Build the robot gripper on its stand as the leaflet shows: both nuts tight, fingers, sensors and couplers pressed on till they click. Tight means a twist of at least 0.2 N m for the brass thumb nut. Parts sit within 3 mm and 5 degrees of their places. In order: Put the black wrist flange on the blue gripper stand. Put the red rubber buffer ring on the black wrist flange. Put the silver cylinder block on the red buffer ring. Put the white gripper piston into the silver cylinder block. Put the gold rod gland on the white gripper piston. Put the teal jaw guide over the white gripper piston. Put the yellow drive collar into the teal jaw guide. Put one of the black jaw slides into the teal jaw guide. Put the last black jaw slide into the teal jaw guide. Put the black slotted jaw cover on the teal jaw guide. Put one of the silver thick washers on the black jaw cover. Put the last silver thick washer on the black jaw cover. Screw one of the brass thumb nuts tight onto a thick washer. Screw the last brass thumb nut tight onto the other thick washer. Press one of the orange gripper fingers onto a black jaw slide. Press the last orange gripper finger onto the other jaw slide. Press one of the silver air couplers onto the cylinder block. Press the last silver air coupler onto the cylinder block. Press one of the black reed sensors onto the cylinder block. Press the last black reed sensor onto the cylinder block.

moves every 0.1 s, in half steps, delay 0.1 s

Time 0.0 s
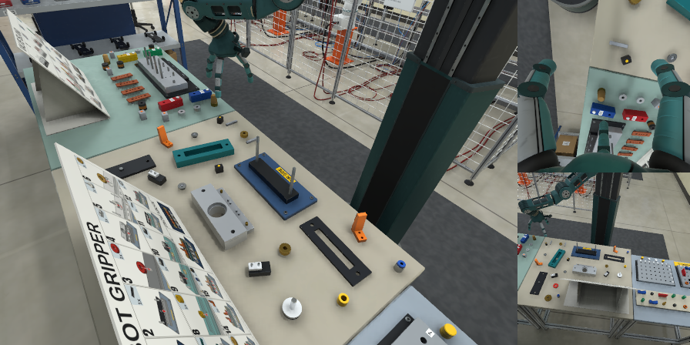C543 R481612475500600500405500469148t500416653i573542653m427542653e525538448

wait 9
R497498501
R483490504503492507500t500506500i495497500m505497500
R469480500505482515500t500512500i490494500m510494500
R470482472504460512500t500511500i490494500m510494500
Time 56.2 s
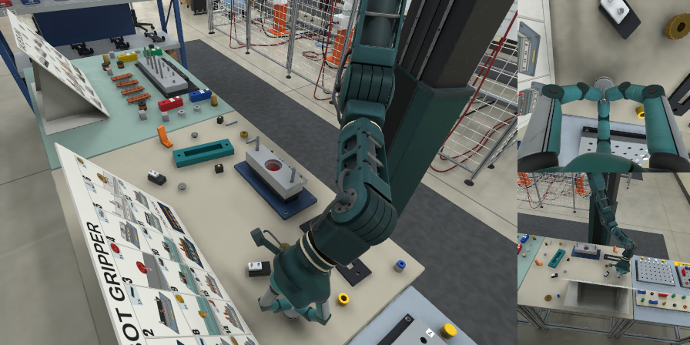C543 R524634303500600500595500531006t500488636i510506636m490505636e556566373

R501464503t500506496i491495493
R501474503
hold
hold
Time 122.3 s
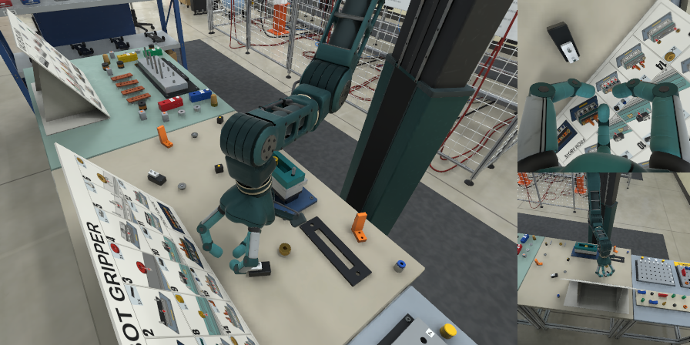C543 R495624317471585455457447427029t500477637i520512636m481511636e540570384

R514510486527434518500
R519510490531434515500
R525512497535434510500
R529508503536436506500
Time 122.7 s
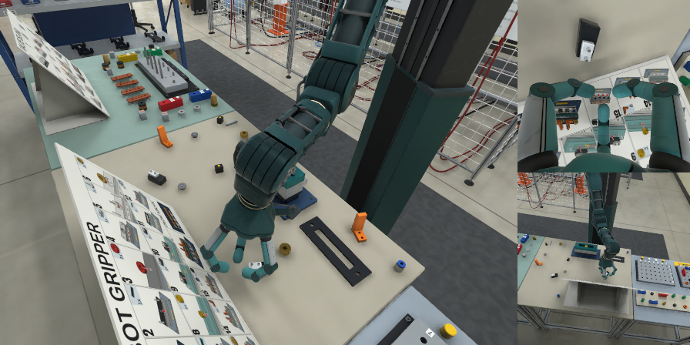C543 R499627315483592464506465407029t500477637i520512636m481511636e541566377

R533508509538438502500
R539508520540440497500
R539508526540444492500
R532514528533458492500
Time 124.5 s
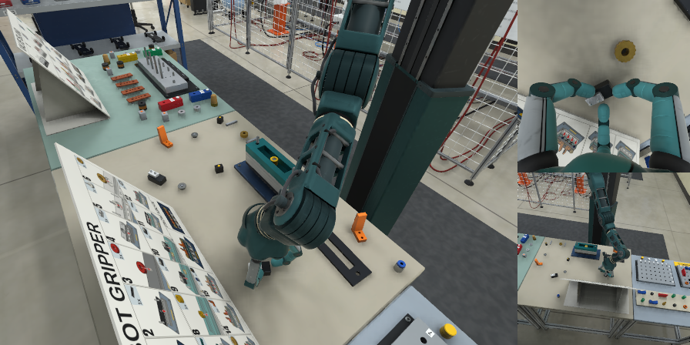C543 R511638323500600500559500420029t500477637i520512636m481511636e544558367

hold
Rt500504500i498499500m502499500
R500500500501498498500t500506500i496498500m504498500
R500500500501500498500m504498500
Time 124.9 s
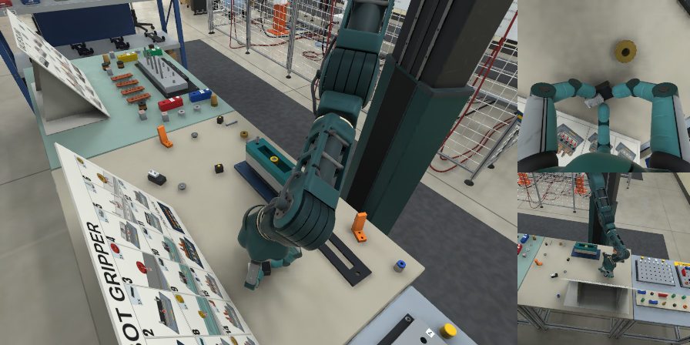C543 R511638323500600500560500420024t500480637i518511636m482510636e544557366

R500500500500502500500t500504500i496498500m504498500
Rt500504500i496498500m504498500
R500500500500498500500t500501500i496498500m504498500
R500500500500500500500t500501498i497499498m503498498
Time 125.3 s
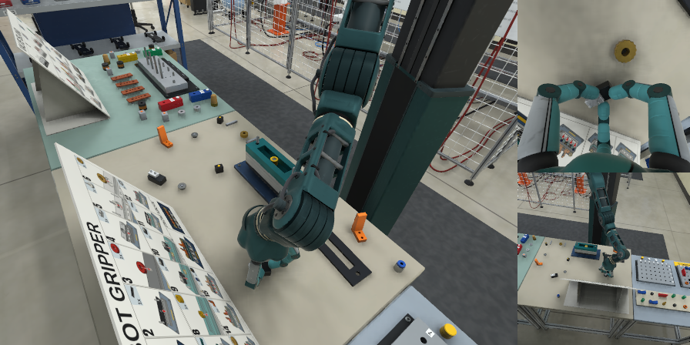C543 R511638323500600500560500420016t500484638i514508636m485509637e544557366

Rt500504495i495497495m507496494
Rt500507494i492496493m510494491
R500498500i494496495m510494492
R500490500t500509495i496497498
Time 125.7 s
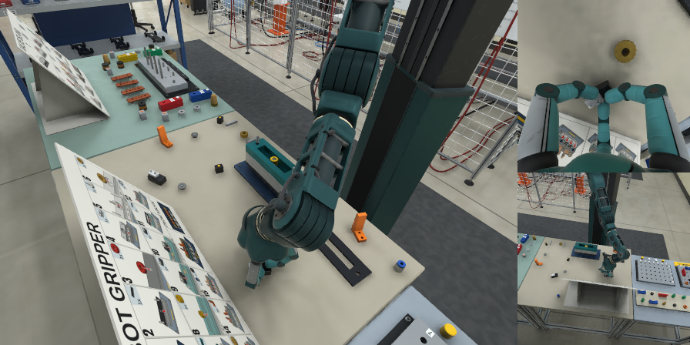C543 R511638323500600500559500419011t500483636i507504630m486508636e544557366

R500482500
R500470500
R499464502
R501474503
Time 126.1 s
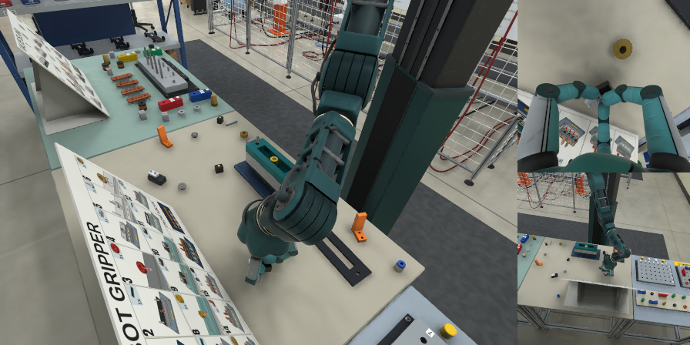C543 R511632323500600500559500419010t500483637i505503630m485508636e545560369

hold
hold
hold
R496478494497498501500
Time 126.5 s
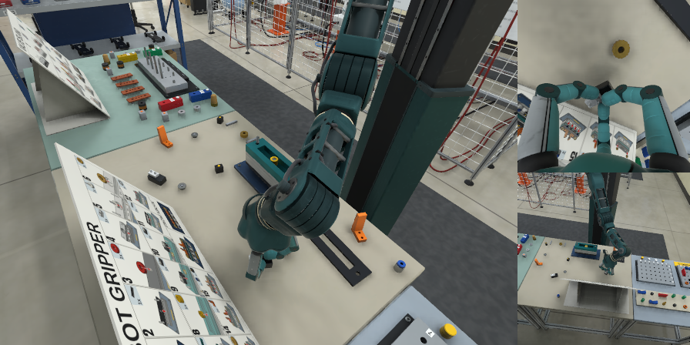C543 R511631323500600500559500419010t500483637i505503630m485508636e545561369

R491456485495494502500
R482438471488488508500
R471428454480482513500
R462430439474478517500
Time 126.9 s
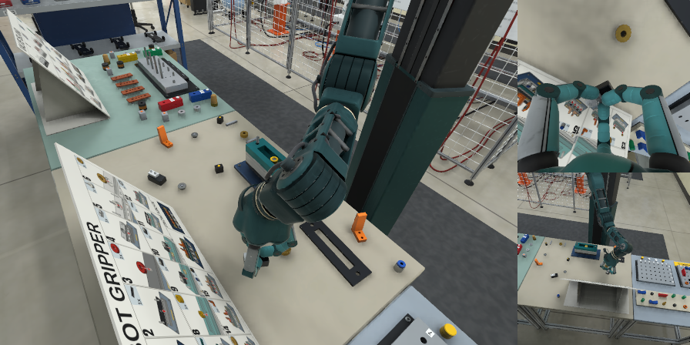C543 R507619317495599491566496425010t500483637i505503630m485508636e546562370

R456434433472476521500
R451432439468490521500
R449430449463512517500
R454444471461536506500
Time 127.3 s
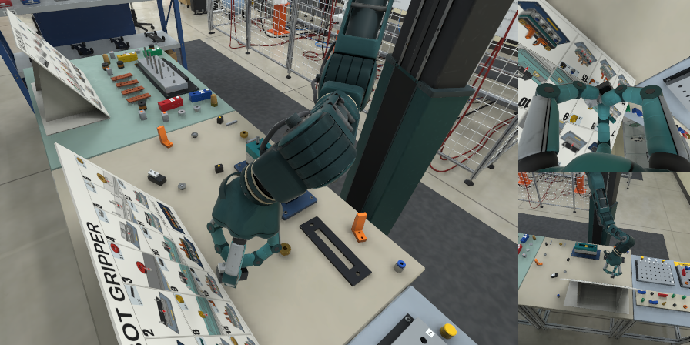C543 R496604303481593467571489431010t500483637i505503630m485508636e544561370

R462464487457552494500
R472482500458560485500
R481494503461562480500
R487496501460560477500
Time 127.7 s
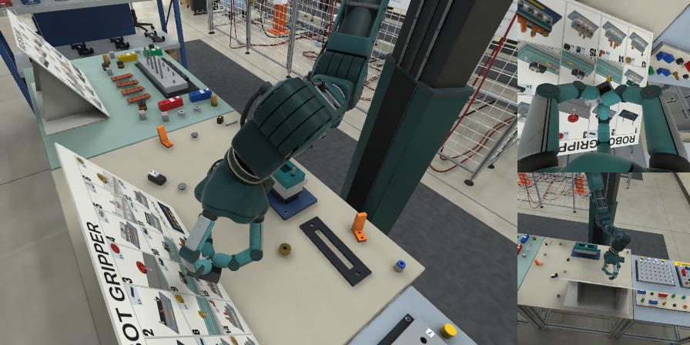C543 R489598301471582450535460415010t500483637i505503630m485508636e541561372

R491496496457556474500
R495496496458556470500
R501494498461556467500
R506496502465556464500
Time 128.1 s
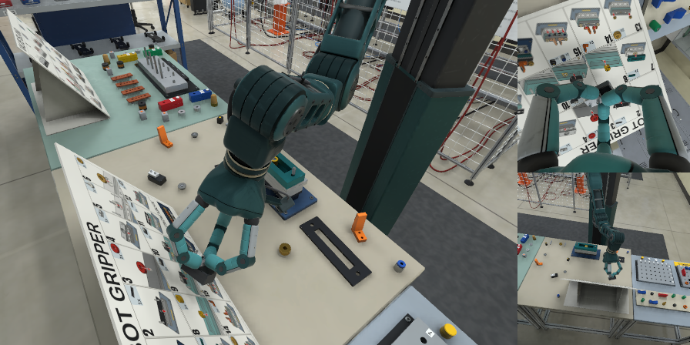C543 R488597300463571440487433427010t500483637i505503630m485508636e539563376

R511498504467554459500
R514496508470554456500
R520496510473554455500
R523496513476554452500
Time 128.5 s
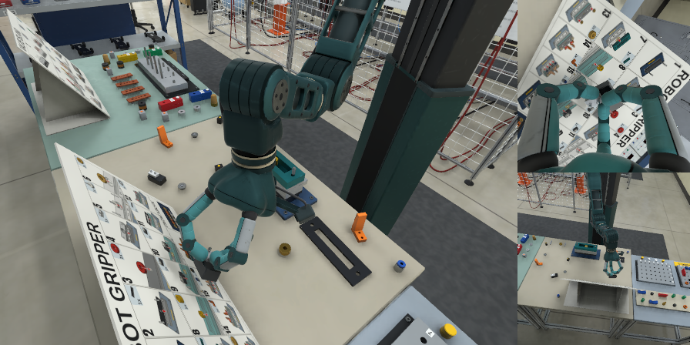C543 R491596301461570440440432459010t500483637i505503630m485508636e538566380

R526494517480552449500
R528494522482550448500
R529494529485550446500
R532492539490550444500m510493493
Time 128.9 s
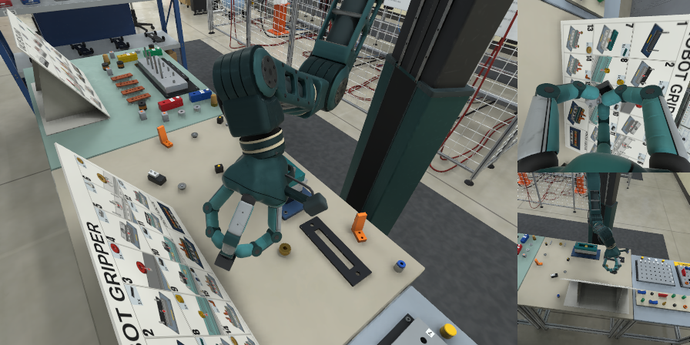C543 R498595306467577445409459498010t500483637i505503630m485508636e537569386

R534492548495550442500
R534494561499552444500m510493492
R530496575502554447500
R529500589506554453500
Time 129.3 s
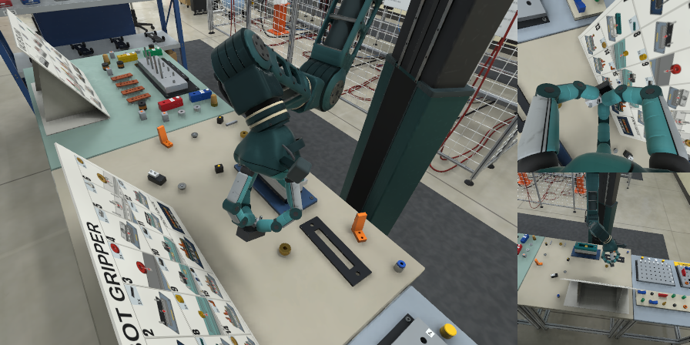C543 R505594320482587454407499536010t500483637i505503630m485508637e539575395

R524504600513556458500
R523508604516556466500
R520512605518556473500
R521518603520558478500t500508495i501500501m510493492
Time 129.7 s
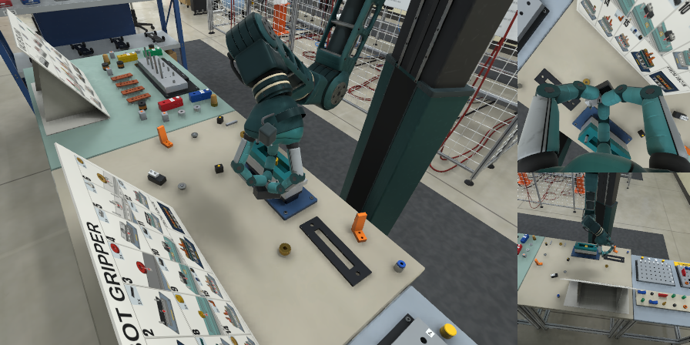C543 R511596343490595469432516572010t500483637i505503630m485508637e547581408

R522518601521560480500
R524518596522560483500
R523518587521558485500m510493492
R521518575518564488500t500507495m510493492
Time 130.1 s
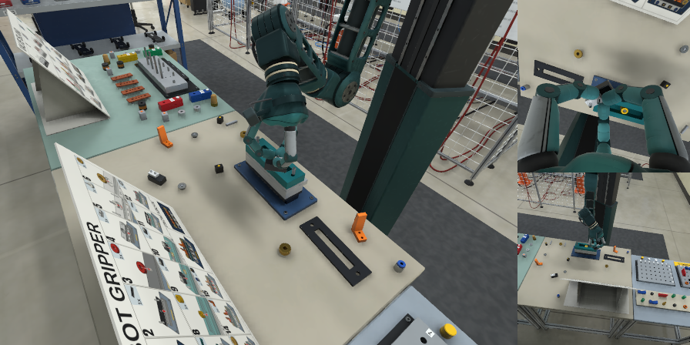C543 R516600364494599488473510596010t500483637i506503631m485508637e558584418

R519518566513572490500m510493492
R520526558509574493500m509493492
R518534551507570494500m509493492
R514540536503550497500m509493492
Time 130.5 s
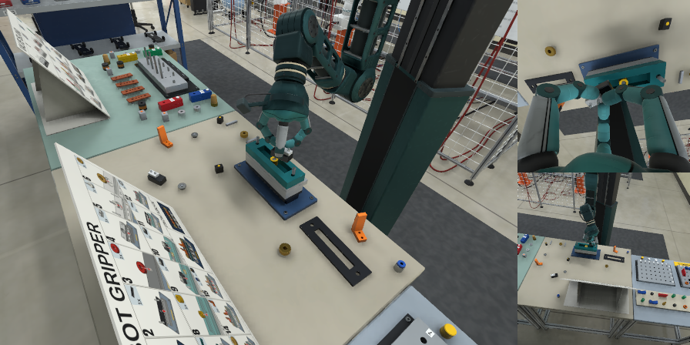C543 R520605377497600497527503596010t500483637i506503631m485508637e571585428

R507542520503528499500m510493493
R503532508503514499500m510493493
R501516503502506501500m510493493
R500506500m510493492
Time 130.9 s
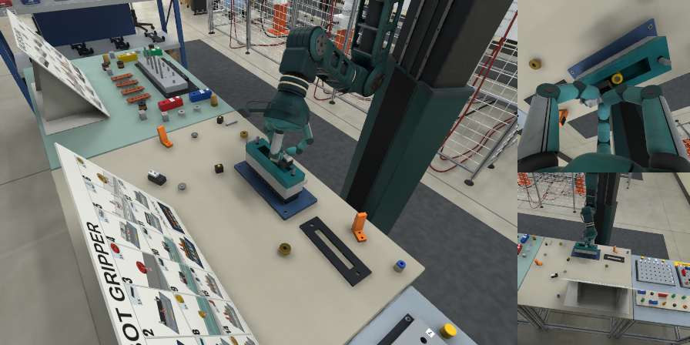C543 R521612380498600499541502591010t500483637i506503631m485508637e577584432

R500502500m510493492
Rm509493492
Rm509493492
Rm509493492
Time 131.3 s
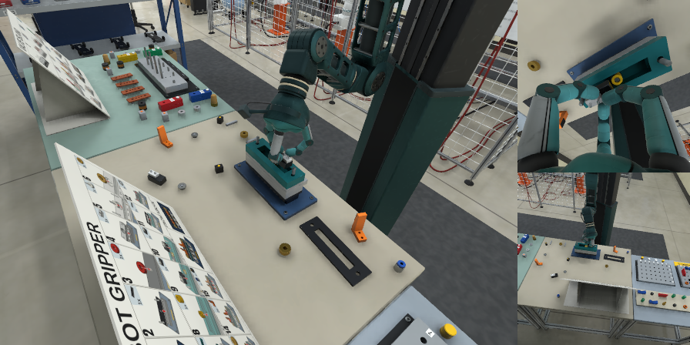C543 R521612380497600499541502591010t500483637i506503631m485508637e577584433

Rm509493492
Rm509493492
Rm510493492
Rm510493492
Rm510493492
R500500500m510493492
R502504501496502505500m510493492
R501510503494502509500m509493492
